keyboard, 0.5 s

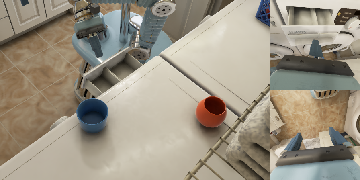R -431 740 1015, 0 100 0, 71 0 -71, 94. L -64 718 689, 41 57 -71, -87 0 -50, 0. Camera 1645, 7 80 60, 100 -9 0

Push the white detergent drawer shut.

L> d2 s6
